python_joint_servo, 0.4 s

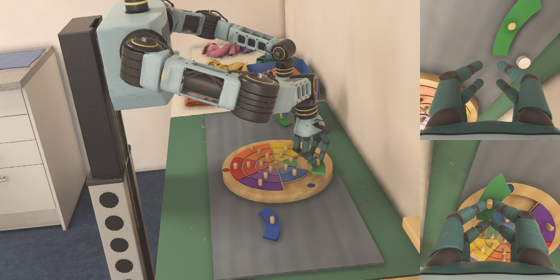R joints 74 28 -97 89 -110 73 36, 497 -95 103, 11 -1 -99, -88 -47 -9, 8, tips 19 -13 131, 19 11 131, -19 9 129, -19 -8 129. L joints 59 53 -78 90 -108 77 67, 487 284 89, 0 -1 -100, 87 50 0, 23, tips 19 19 131, 19 -20 131, -19 -20 131, -19 20 131. Torso joints 791. Base. Camera 218 -1324 812, -1 89 -45, 99 -4 -10
right.servo_j([1.293, 0.496, -1.691, 1.550, -1.923, 1.279, 0.634])
right.gripper.move(0.008)
right.move_thumb(0.019, -0.013, 0.131)
right.move_index(0.019, 0.011, 0.131)
right.move_middle(-0.019, 0.009, 0.129)
right.move_ring(-0.019, -0.008, 0.129)
left.servo_j([1.031, 0.931, -1.364, 1.570, -1.888, 1.337, 1.165])
left.gripper.move(0.023)
left.move_thumb(0.019, 0.019, 0.131)
left.move_index(0.019, -0.020, 0.131)
left.move_middle(-0.019, -0.020, 0.131)
left.move_ring(-0.019, 0.020, 0.131)
torso.move(0.791)
base.move(0.000, 0.000, 0.000)

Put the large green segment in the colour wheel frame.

right.servo_j([1.272, 0.217, -1.715, 1.411, -1.981, 1.288, 0.792])
right.gripper.move(0.000)
right.move_thumb(0.019, -0.010, 0.130)
right.move_index(0.019, 0.006, 0.129)
right.move_middle(-0.019, 0.010, 0.130)
right.move_ring(-0.019, -0.009, 0.130)
left.servo_j([1.017, 0.993, -1.395, 1.438, -1.835, 1.244, 0.979])
